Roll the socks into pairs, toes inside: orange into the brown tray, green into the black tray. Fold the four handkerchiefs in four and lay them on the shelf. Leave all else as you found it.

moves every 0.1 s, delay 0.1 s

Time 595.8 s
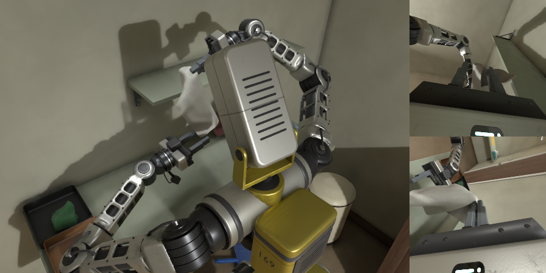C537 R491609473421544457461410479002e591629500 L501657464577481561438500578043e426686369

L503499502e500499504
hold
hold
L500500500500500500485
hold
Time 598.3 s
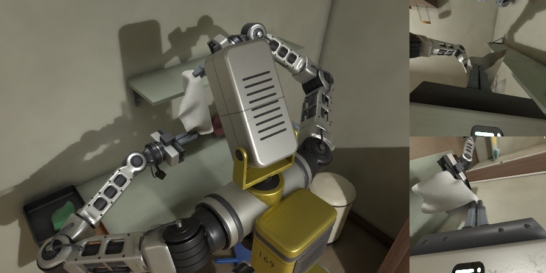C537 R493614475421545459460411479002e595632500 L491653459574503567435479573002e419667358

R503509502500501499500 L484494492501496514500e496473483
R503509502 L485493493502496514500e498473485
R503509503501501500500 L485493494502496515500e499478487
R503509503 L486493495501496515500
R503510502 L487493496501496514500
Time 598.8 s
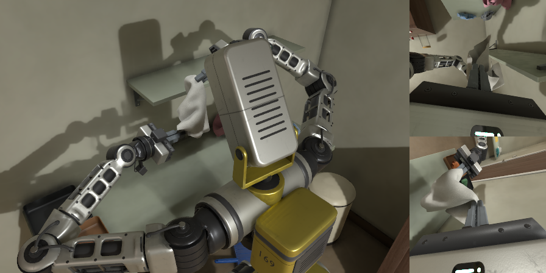C537 R495620476421546460459411479002e598635500 L482649454564523573439458567002e418654350

R503510502500500499500 L488493497502496514500
R502510502 L489492498502496514500
R502510502501501499500 L490492499501496514500
R502510502 L492492500501496515500
R502511502500501499500 L493491501502496515500
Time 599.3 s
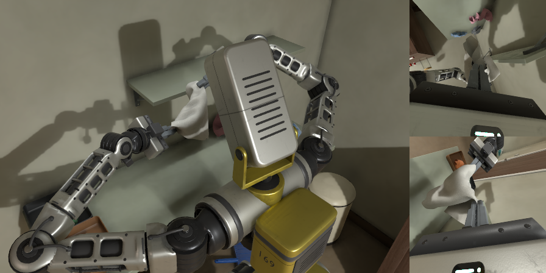C537 R496625477421547461458412479002e601638500 L476645453552535578447442562002e418646348

R502511502500501499500 L493491501502496514500
R502511502501501499500 L492491501501497514500
R502512502501501498500 L492491501501497515500
R502512502 L493490501502496515500e503483502
R502512502500501499500 L493490501502496514500
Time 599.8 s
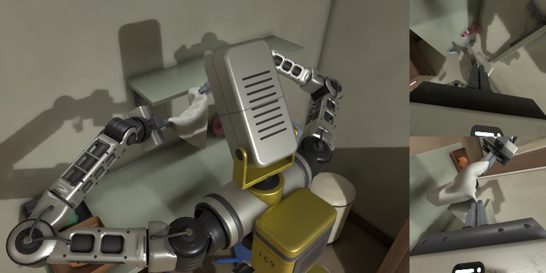C537 R497632478421550463455413479002e603640499 L472640454533546582463426556002e419638350

R502513501501501499500 L493490501501496514500
R502513501 L493489502501496514500
R502513502500501499500 L493489502502496514500
R501513502500501499500 L494489502502496515500
R501513501501501499500 L494489502502496515500
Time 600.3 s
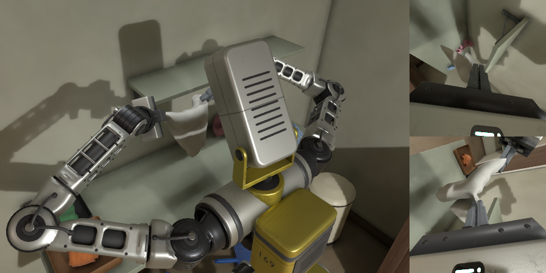C537 R498638479422551465453414479002e606643498 L468634454515550585478418553002e421631353

R502514501501501498500 L494488503501496514500
R501513501e505501498 L494488503501496514500
R501511501e503500498 L495491502501497511500
R501508501501500500518 L497494501501498508500
L498496501
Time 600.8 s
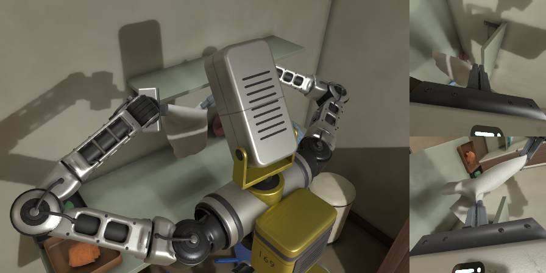C537 R499645480422553466452415479003e608644497 L465628455497550586496414550002e423624356

hold
hold
R500500500500500500516
R503499502
R508498504500500500504
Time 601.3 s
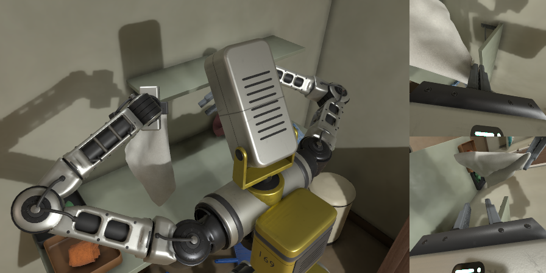C537 R499646480422553466452415478036e609644497 L465628456495550587497413550002e423624356

R514500508
R518502509 L500500500500500501500
R513501506
hold
hold
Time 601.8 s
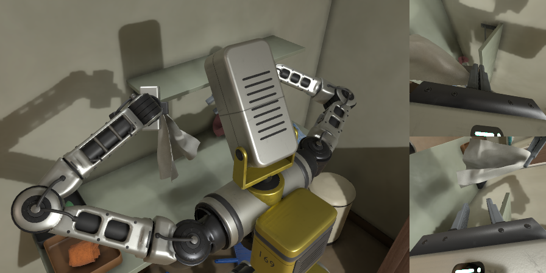C537 R505645483422553466452415478040e614646495 L465628456495550586498413550002e423624356

hold
L501500500
hold
hold
R501500500
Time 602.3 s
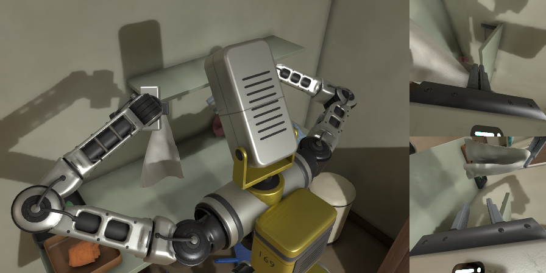C537 R505645483422553466452415478040e614646495 L465628456495550586498413550002e423624356

hold
hold
hold
hold
hold
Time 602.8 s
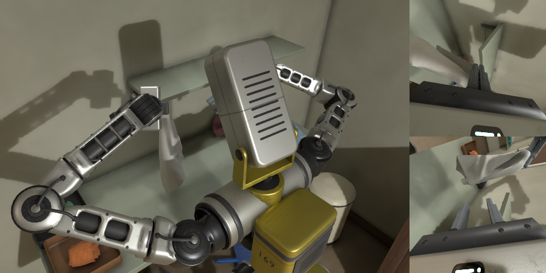C537 R506645483422553466452415478040e614646495 L465628456495550586498413550002e423624356

hold
hold
hold
hold
hold
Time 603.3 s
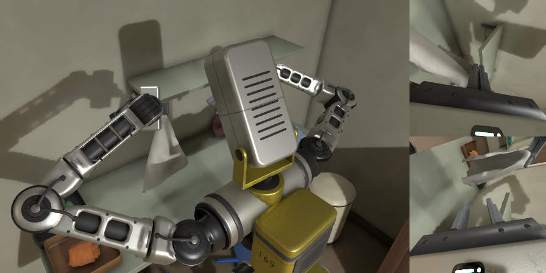C537 R506646483422553466452415478040e614646495 L465628456495550586498413550002e423624356

hold
hold
hold
hold
hold
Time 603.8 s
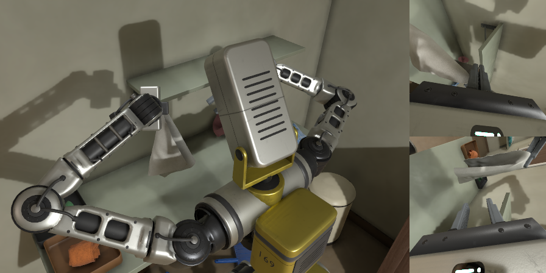C537 R506646483422553466452415478040e614646495 L465628456495550586498413550002e423624356

hold
hold
hold
hold
hold
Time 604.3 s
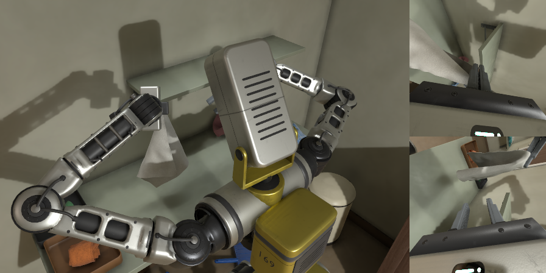C537 R506645483422553466452415478040e614646495 L465628456495550586498413550002e423624356

hold
hold
hold
hold
hold
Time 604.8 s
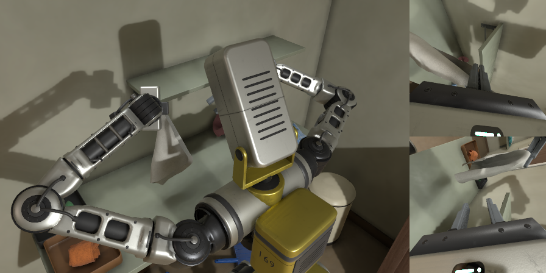C537 R506646483422553466452415478040e614646495 L465628456495550586498413550002e423624356

hold
hold
hold
hold
hold
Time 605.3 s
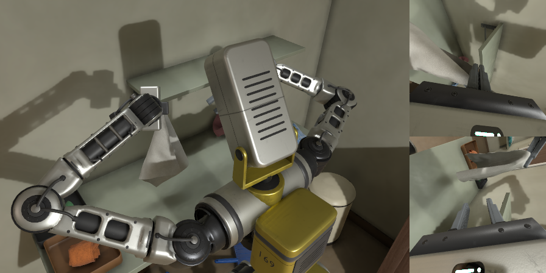C537 R506645483422553466452415478040e614646495 L465628456495550586498413550002e423624356

hold
hold
hold
hold
hold
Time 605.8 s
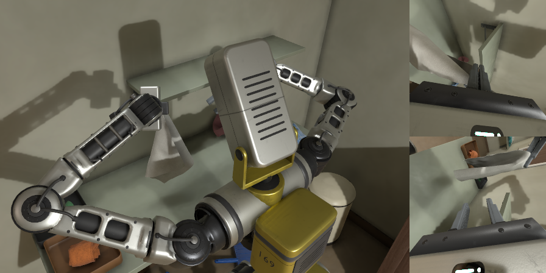C537 R506645483422553466452415478040e614646495 L465628456495550586498413550002e423624356

hold
hold
hold
hold
hold
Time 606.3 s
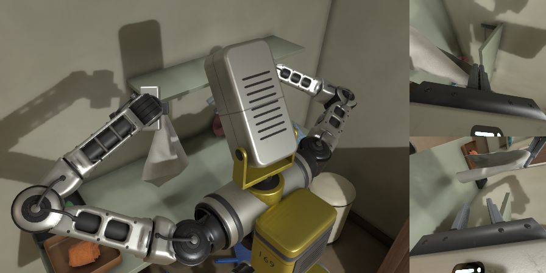C537 R506645483422553466452415478040e614646495 L465628456495550586498413550002e423624356

hold
hold
hold
hold
hold
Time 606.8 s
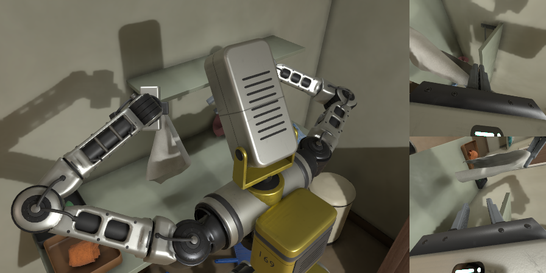C537 R506646483422553466452415478040e614646495 L465628456495550586498413550002e423624356

hold
hold
R501504499497501498500
R502508498493502497500
R502513497490503497500
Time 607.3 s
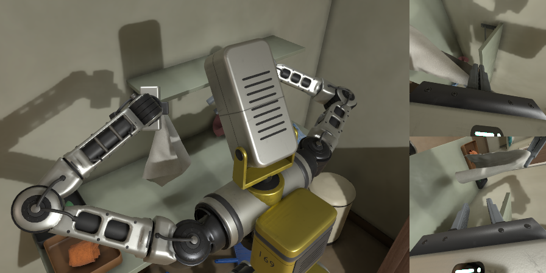C537 R506647483423553465450416482040e614646494 L465628456495550587498413550002e423624356

R503516496487504496500
R503517496486504495500
R503516496486504495500
R503516496487503495500
R502516497487503495500
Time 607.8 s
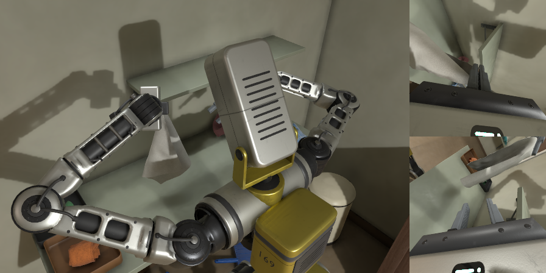C537 R507655481425551458442419506040e617649493 L465628456495550586498413550002e423624356

R501515498486504495500
R501514498486504495500
R501514498486504495500
R501513499486504495503
R501513499487504495500
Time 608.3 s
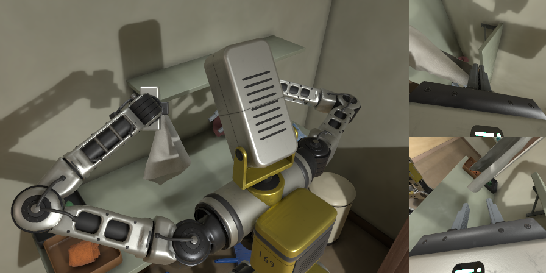C537 R508663480426546451436430531040e618651492 L465628456495550586498413550002e423624356

R500513499487504495500
R499512499486504496500
R499512500486503496500
R499511501487503495500
R498511501487504495500
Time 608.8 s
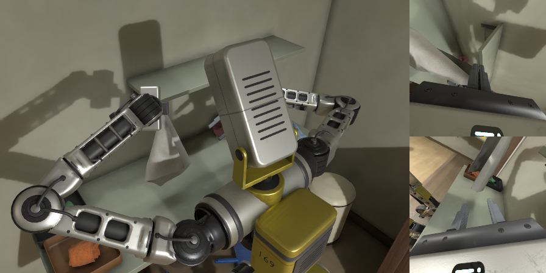C537 R508670480427539444433447552043e618653492 L465628456495550586498413550002e423624356

R498511501486504495500
R497511501486504495500
R497511501486504495500e497500503
R497510501486504495500
R496509502487504495500
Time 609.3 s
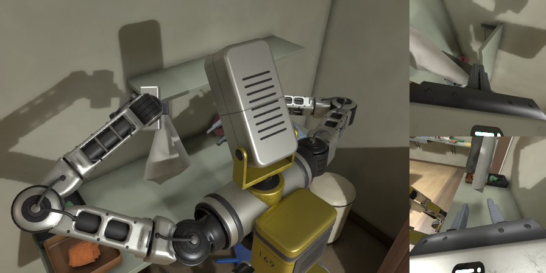C537 R506677480425530441434473570043e616654493 L465628456495550587498413550002e423623356

R495509503487504495500
R495508503486504496500
R495508503487503496500
R496507503490503496500
R497505502492502497500
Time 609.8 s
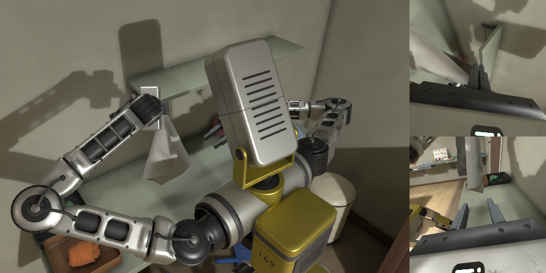C537 R504681482424523439437495577043e614657495 L465628456495550586498413550002e423624356

hold
hold
hold
hold
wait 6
R502495493498501498500
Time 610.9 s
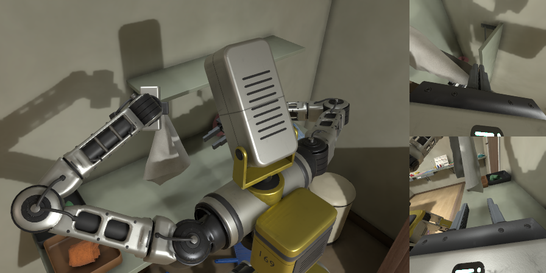C537 R503682482424521439438500578043e613657495 L465628456495550586498413550002e423624356

R503490485497502497500
R503485477496503496500
R503483472495503494500
R501484471495503494500
R498486472495504494500
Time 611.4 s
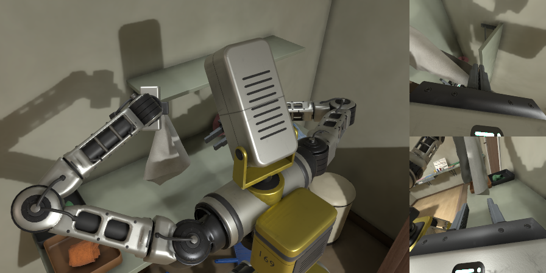C537 R505675471423523441442511581043e618654492 L465628456495550587498413550002e423624356

R496489474494504494500
R494491476494503494497
R491494479494503494500
R488496481494503494500
R485498482495503494500e483492511 Le500501500
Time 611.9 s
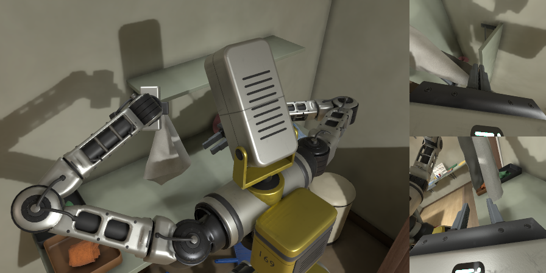C537 R501670458422526444450526582040e616653494 L465628456495550586498413550002e423624356

R483500484497502496500e478489512
R480504486498501498500e476492514
R479507488
R481507491500501500497
R486506494500501500497
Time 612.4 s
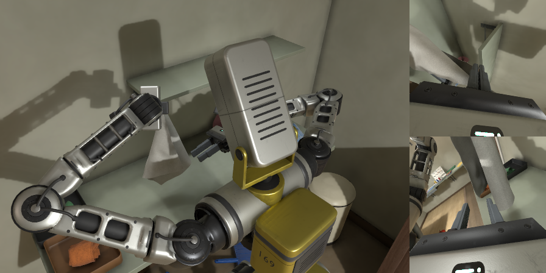C537 R491672449422528445453532582040e602648501 L465628456495550586498413550002e423624356

R493503497500500500500
hold
R500500500
hold
hold
hold
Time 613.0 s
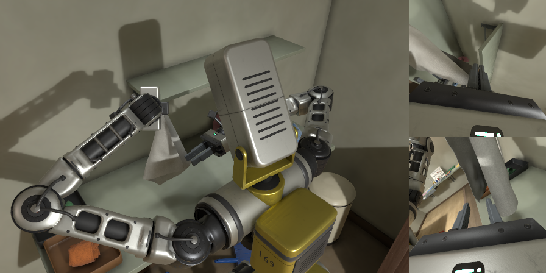C537 R488673448422528445454532582037e599648502 L465628456495550586498413550002e423624356

R500500500
hold
R498501499
R495502497
R491503495
R488505493
R486505491
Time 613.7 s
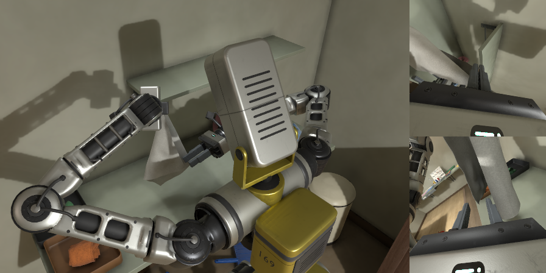C537 R485674446422528445453532582037e594647503 L465628456495550586498413550002e423624356

R485505491
R487505493
R491504495
R495502497
hold
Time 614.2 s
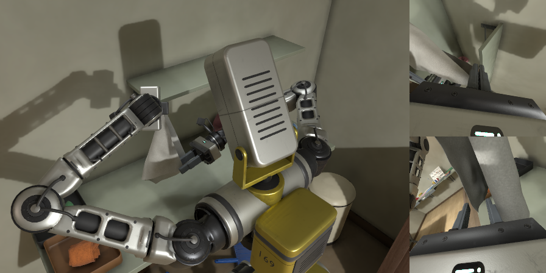C537 R479676442422528445454532582037e584644505 L465628456495550586498413550002e423624356

hold
R500500500501500500487
hold
hold
R500499500500500500488
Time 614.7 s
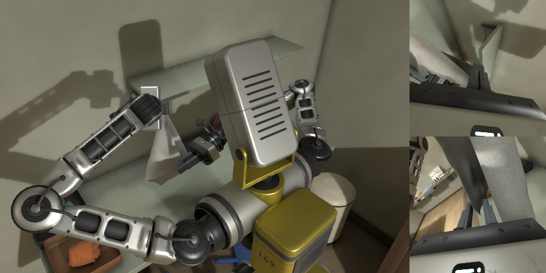C537 R479677442422529445454532583024e584644505 L465628456495550587498413550002e423624356

hold
hold
R500501500500500500488
hold
R500500500
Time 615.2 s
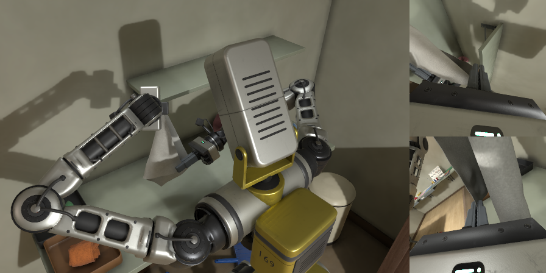C537 R479677442422529445454532583002e584644505 L465628456495550586498413550002e423624356

hold
hold
hold
hold
hold
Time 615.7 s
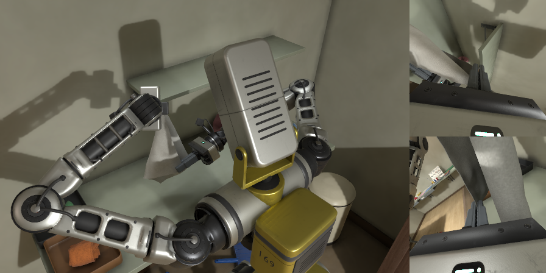C537 R479677442422529445454532583002e584644505 L465628456495550586498413550002e423624356

hold
hold
hold
hold
hold
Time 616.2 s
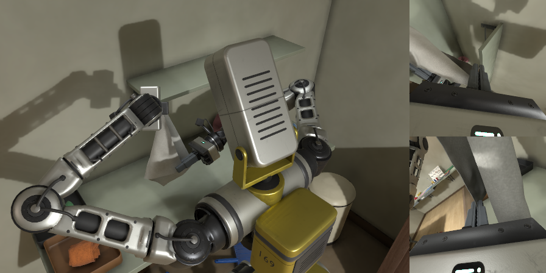C537 R479677442422529445454532583002e584644505 L465628456495550586498413550002e423624356

hold
hold
hold
hold
hold
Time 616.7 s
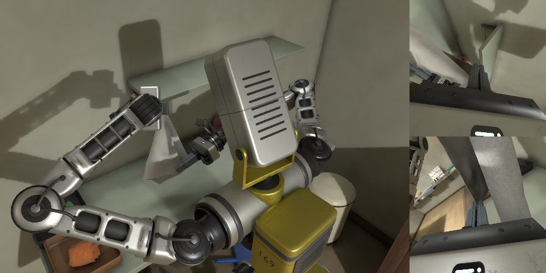C537 R479677442422529445454532583002e584644505 L465628456495550586498413550002e423624356

hold
hold
hold
hold
hold
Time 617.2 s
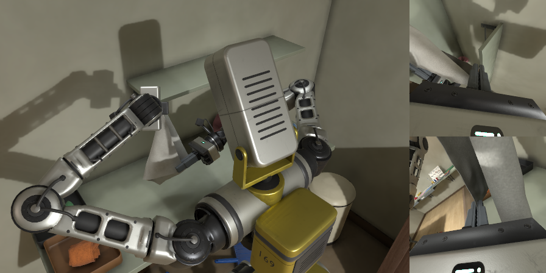C537 R479677442422529445454532583002e584644505 L465628456495550586498413550002e423624356

hold
hold
hold
hold
hold
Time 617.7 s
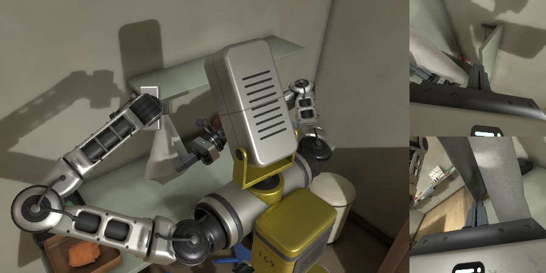C537 R479677442422529445454532583002e584644505 L465628456495550586498413550002e423624356

hold
hold
hold
hold
hold
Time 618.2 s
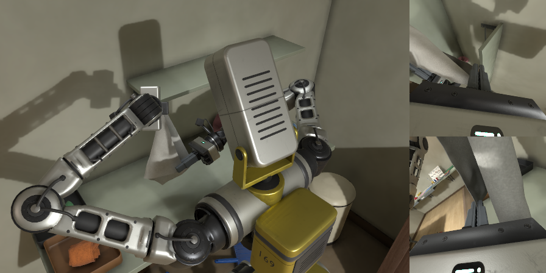C537 R479677442422529445454532583002e584644505 L465628456495550586498413550002e423624356

hold
hold
hold
hold
hold
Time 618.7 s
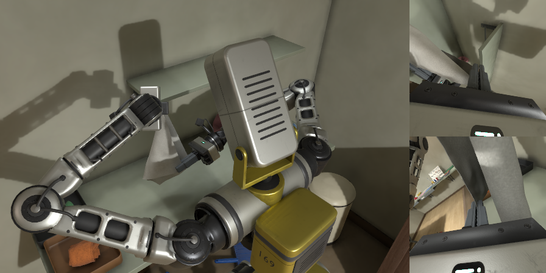C537 R479677442422529445454532583002e584644505 L465628456495550586498413550002e423624356

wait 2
Re503507501
hold
R500500500499500500500
Re503513501
hold
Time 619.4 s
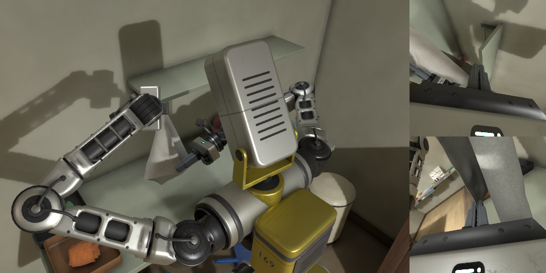C537 R478677442422528445454532583002e585648505 L465628456495550587498413550002e423624356

Re503515501 L500500500
Re503520500 Le500498499
Re502521499
Re503522499
R502499501502500500500e505515499 L500500499500499500500
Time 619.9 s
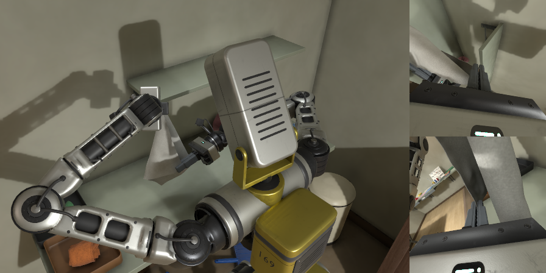C537 R478677442422528445454532583002e586658505 L465628456495550586498413550002e423624356

R505499503506501499500e505501499 L499501497500498500500
R508498506510502497500 L498503495500497500500
R510496508513503496500 L497504493501495500500
R511496509515503496500 L496505492501494500500
R511496510515503497500 L496505492500495500500
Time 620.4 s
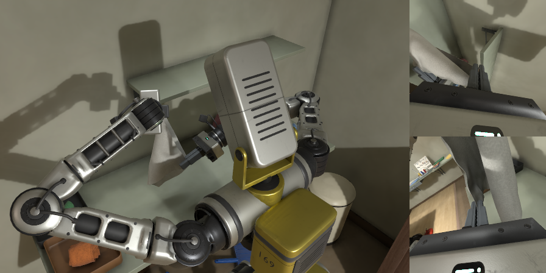C537 R484675446421544457459514590002e590653504 L464630452488549586494413549002e423624354

R510495511515504497500 L495506493500495500500
R509495511516504496500 L495506493500494500500
R508494510516504496500 L495506493500494500500
R508494510515503496500 L494507494500494500500
R508495509515503496500 L494508494500494500500
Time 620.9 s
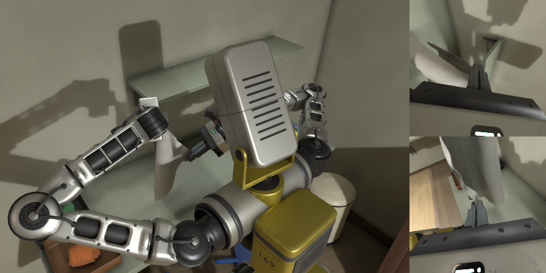C537 R488672452422557476465492593002e592645503 L461633449479549585489413548002e423624352

R507495510516504496500 L493508495500494500500
R506494511516504496500 L492508495501495500500
R504493513515503496500 L492508495501495500500
R503493514516503496500e492482498 L492509496500494500500
R503493515516504496500e491482498 L491510496500494500500
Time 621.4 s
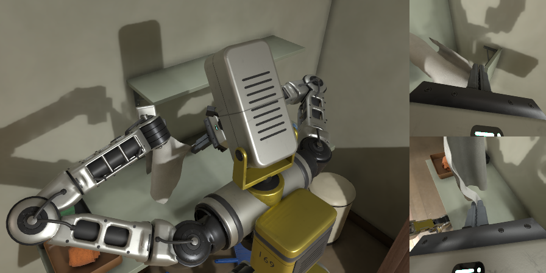C537 R491668459426567503470463588002e589637503 L456638446469548582483412545002e423625351

R502493515515504496500e490484498 L490511496500495501500
R500493515515504496500e489485498 L490511497500494500500
R499494515516504496500e486485498 L491512498500494500500
R499494515516503496500e486485497 L491512498500495500500
R498493514516503497500e486484496 L491511498500494500500
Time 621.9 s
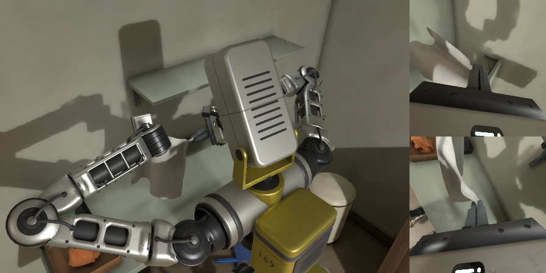C537 R491665467431568525472443577002e583629501 L452644444462548579479412543002e422627350

R498493513516504497500 L492511499501494500500
R497493512515504496500 L492512500501494500500
R497494512515504496500 L491513499500494500500
R497494512516504496500 L492513500500495500500
R496494512516504496500 L492513501500495500500
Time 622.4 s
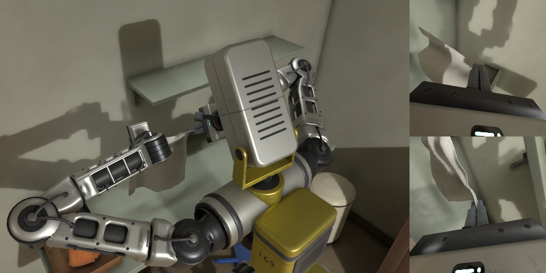C537 R489661475439560552473422557002e573621498 L446652444452548574474412540002e421629352

R495494511515503497500 L492513502500494500500e499500506
R495494511515503497500e484484489 L491514502500494500500
R496495510514503497500e485483488 L493512502501495500500
R496496507511503497500 L495509502501496500500
R497498504506502498500 L497505501
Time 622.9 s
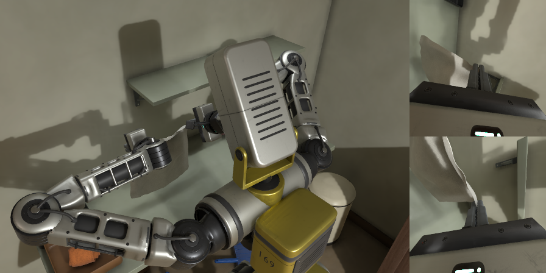C537 R486658480445548569471412538002e564613493 L443658445446547570471412537002e421630356

R499499502 L499502501
L500501500
hold
hold
hold
